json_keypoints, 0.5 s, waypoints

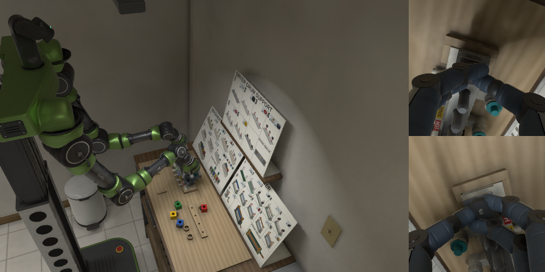R 588 -26 70, 0 -1 -100, -97 24 0, 0, tips 0 -11 143, 12 16 146, -12 -3 139. L 590 163 76, 1 -1 -100, 98 20 1, 0, tips 0 4 140, 12 4 139, -12 -17 147. Base. Camera 173 -1090 1353, 31 70 -65, 92 -38 4
{"right": {"points": [587.8, -25.7, 190.2, 597.5, -28.8, 70.2, 578.1, -24.1, 70.2], "thumb": [0.0, -10.5, 142.5], "index": [11.5, 16.1, 146.4], "middle": [-11.5, -3.2, 138.8]}, "left": {"points": [588.3, 164.2, 195.5, 599.9, 165.1, 75.7, 580.3, 161.1, 75.4], "thumb": [0.0, 4.1, 139.9], "index": [11.5, 3.6, 139.4], "middle": [-11.5, -16.9, 147.1]}, "base": [0.0, 0.0, 0.000]}

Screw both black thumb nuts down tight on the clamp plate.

{"right": {"points": [584.6, -26.5, 188.4, 594.5, -28.7, 68.4, 575.1, -23.8, 68.4], "thumb": [0.0, 1.9, 137.6], "index": [11.5, 1.3, 141.4], "middle": [-11.5, 1.4, 141.1]}, "left": {"points": [586.0, 164.3, 189.8, 595.8, 165.5, 69.8, 576.2, 161.7, 69.9], "thumb": [0.0, 3.9, 142.0], "index": [11.5, -5.6, 143.9], "middle": [-11.5, -5.4, 143.7]}, "base": [-0.1, -0.2, 0.000]}
